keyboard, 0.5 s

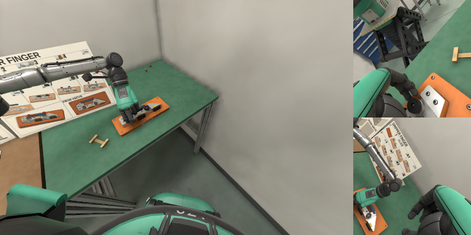R -43 26 384, 0 100 0, -91 0 42, 8, tips 15 31 125, 15 63 125, 6 43 74, -10 40 66, -21 39 59. L -217 403 332, 0 100 0, -37 0 93, 32, tips 16 -23 124, 24 -71 125, 6 -71 125, -10 -42 59, -22 -41 54. Base. Camera 453, -2 78 63, 100 2 0

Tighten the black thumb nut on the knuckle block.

R> x1 L> a1 r20 x1 index 0 2 0 ring 0 0 4 little 0 1 3
